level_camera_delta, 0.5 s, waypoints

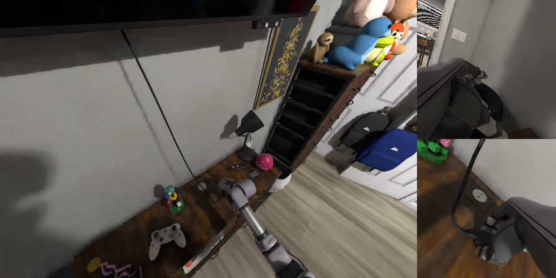R 90 803 368, 2 100 2, -70 0 71, 24, tips 14 26 124, 22 64 125, 5 65 125, -11 40 63, -27 37 57. L -380 669 -163, -66 40 64, 75 32 57, 96, tips 15 12 123, 26 -105 124, 5 -106 125, -16 -106 122, -40 -102 103. Base. Head -30 44. Camera 1718, 0 69 72, 100 0 0

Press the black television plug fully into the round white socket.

R475475512494502507485t506540482i498479492m500481491r500501495l500500497 L500500500
